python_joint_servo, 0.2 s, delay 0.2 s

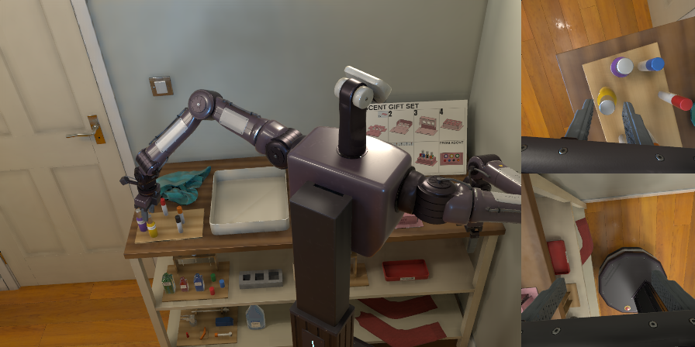R joints 80 67 -96 123 -79 -12 20, 359 -256 145, 0 0 -100, -81 -58 -1, 110. L joints -7 106 -117 73 33 18 26, -90 758 121, -6 20 -98, 96 28 0, 37. Torso joints 810. Base. Camera -945 -507 1440, 60 50 -63, 58 -81 -9
right.servo_j([1.390, 1.169, -1.678, 2.153, -1.372, -0.211, 0.346])
right.gripper.move(0.110)
left.servo_j([-0.127, 1.843, -2.050, 1.282, 0.576, 0.318, 0.461])
left.gripper.move(0.037)
torso.move(0.810)
base.move(0.000, 0.000, 0.000)

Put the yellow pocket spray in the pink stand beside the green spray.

right.servo_j([1.390, 1.169, -1.678, 2.153, -1.372, -0.211, 0.344])
left.servo_j([-0.114, 1.784, -2.058, 1.238, 0.568, 0.299, 0.475])
left.gripper.move(0.030)
